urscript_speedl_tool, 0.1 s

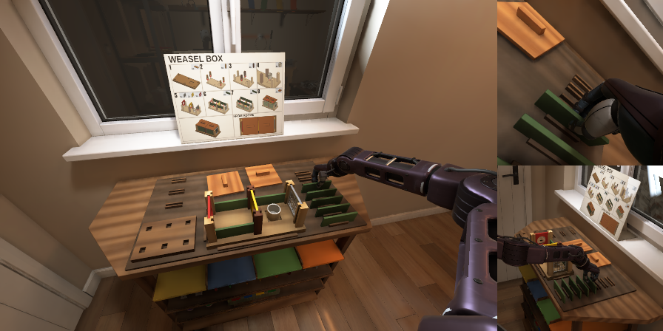R 268 459 503, 0 100 0, -19 0 98, 4, tips 13 31 105, 20 47 106, 6 47 105, -8 34 52, -18 33 48. Base. Head -12 36. Camera 511, 0 59 81, 100 0 0

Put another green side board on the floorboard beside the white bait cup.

speedl(in_tool([0.011, -0.006, -0.162, 0.00, 0.00, 0.00]), a=5)
rq_move(255)
set_thumb([0.000, 0.000, 0.000])
set_index([0.000, 0.000, 0.000])
set_middle([0.000, 0.000, 0.000])
set_ring([0.000, 0.010, -0.015])
set_little([0.000, 0.000, 0.000])
set_base([0.000, 0.000, 0.00])
set_head([0.00, 0.00])
